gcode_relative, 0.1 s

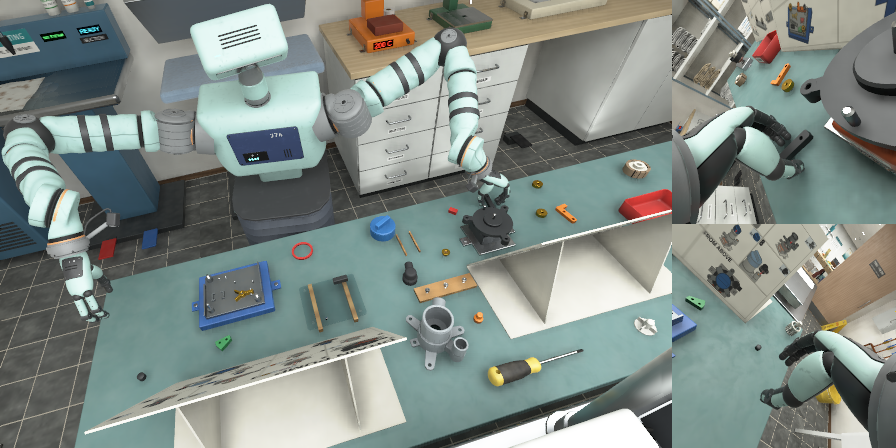R 559 -315 139, 0 0 -100, 99 13 0, 48, tips 13 9 104, 18 69 105, 4 70 105. L 297 592 13, 0 0 -100, -1 -100 0, 32, tips 13 -17 104, 18 -61 105, 4 -62 105. Base. Camera 973 164 738, -67 0 -74, 9 99 -8

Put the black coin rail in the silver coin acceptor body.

T2 G91 G1 X0.0 Y0.0 Z0.0 A0.0 B0.0 C0.0 S31.5
